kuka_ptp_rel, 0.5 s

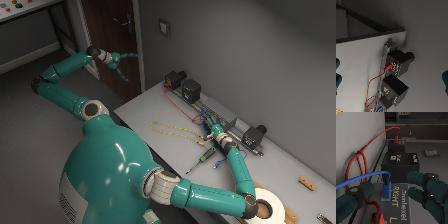R joints 72 69 -56 106 -11 22 80, 545 -42 76, 27 96 -10, -3 11 99, 44, tips 0 -32 145, 12 28 147, -12 28 147. L joints 135 141 -95 125 -70 54 13, 437 440 192, 72 -25 -65, 69 13 71, 126, tips 0 75 145, 12 -74 147, -12 -74 147. Torso joints 383. Base. Camera -222 -583 1165, 45 49 -75, 73 -68 0

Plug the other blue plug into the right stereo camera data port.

R: PTP_REL {A1 1.72, A2 4.71, A3 3.03, A4 3.66, A5 1.01, A6 3.43, A7 0.30}
R: GRIP(39.2)
R: SET_thumb({thumb_x 0.0, thumb_y 2.7, thumb_z 0.2})
L: PTP_REL {A1 -0.01, A2 -0.01, A3 0.06, A4 0.05, A5 -0.03, A6 0.01, A7 0.08}
